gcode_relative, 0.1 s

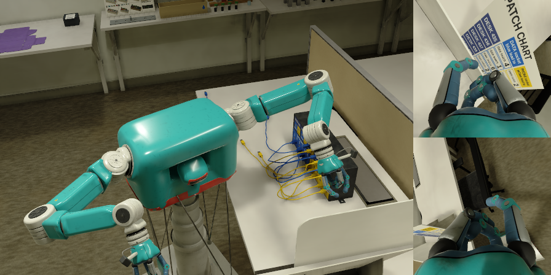R 532 -335 1023, 64 0 -77, -77 0 -64, 0, tips 0 18 95, 19 0 123, 0 -16 67, -18 0 123. L 534 340 1020, 64 0 -76, 76 0 64, 0, tips 0 -18 95, 18 0 123, 0 16 67, -18 0 123. Base. Camera 1248 -515 2014, -72 37 -58, 50 86 -7

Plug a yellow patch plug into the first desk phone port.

T1 G91 G1 X0.3 Y0.3 Z-0.2
T2 G91 G1 X0.2 Y0.4 Z-0.4
M100 (base) -0.8 -2.4 3.2
